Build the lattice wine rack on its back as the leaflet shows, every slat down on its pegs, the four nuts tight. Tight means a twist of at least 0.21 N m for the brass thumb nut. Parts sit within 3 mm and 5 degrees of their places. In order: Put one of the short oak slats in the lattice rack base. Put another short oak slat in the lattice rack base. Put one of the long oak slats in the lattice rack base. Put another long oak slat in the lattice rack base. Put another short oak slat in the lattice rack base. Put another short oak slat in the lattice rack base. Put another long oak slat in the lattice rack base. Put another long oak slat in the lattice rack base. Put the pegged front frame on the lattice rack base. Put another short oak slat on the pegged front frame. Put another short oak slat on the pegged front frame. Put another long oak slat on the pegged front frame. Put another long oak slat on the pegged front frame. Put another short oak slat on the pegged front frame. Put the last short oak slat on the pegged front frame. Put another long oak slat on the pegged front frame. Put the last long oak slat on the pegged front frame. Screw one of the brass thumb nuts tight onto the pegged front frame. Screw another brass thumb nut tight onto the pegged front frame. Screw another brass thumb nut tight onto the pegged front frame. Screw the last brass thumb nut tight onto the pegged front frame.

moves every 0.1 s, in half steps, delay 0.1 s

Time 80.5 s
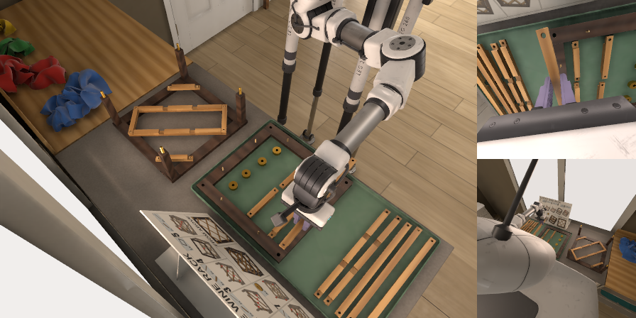C557 R536705336500600499423500564015e593639405

R430460577503482500500e500478508
R429464579503480500500e501504499
R427468577501480501500e493506493
R426472576500480500500e485496493
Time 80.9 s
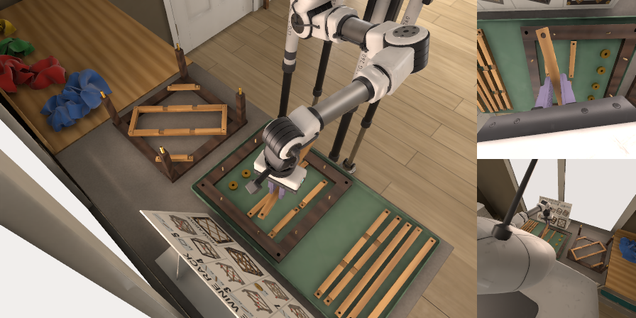C557 R520696353500600500415500552015e593633407

R424472577501482499500e479504487
R424474577503482500500e472502486
R427480577501480501500e468488490
R427484580500480500500e463494486
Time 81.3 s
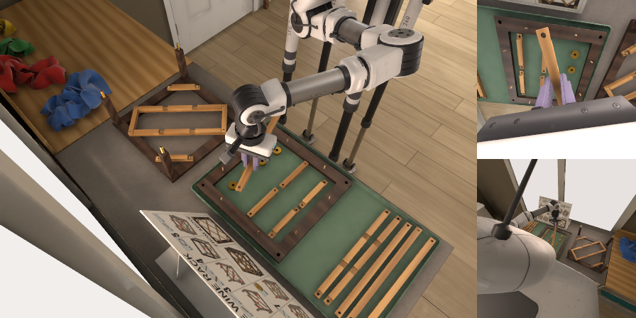C557 R504691370500600500408500539015e589633405

R427486580500482500500e458508480
R427488577501482501500e452500483
R427490577503480500500e444490485
R427492580501480499500e438506480
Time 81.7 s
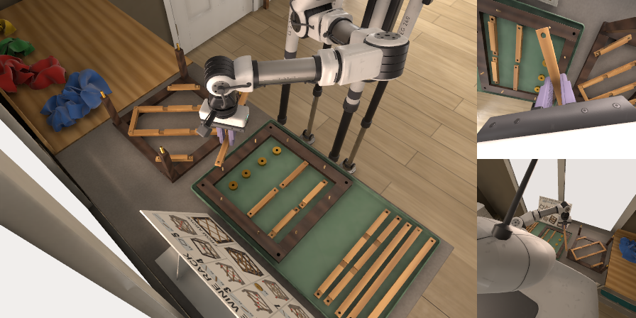C557 R489688387500600500403500525015e579632402

R427500583500482500500e435512480
R426510579501482501500
R427518577501480501500
R430532574500480500500
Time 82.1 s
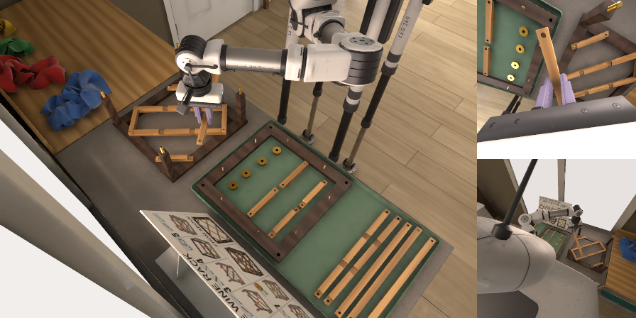C557 R473689405500600500401500510015e565632398

R439550566500482500500
R457576545501490501500
R476594524501496501500
R490602510
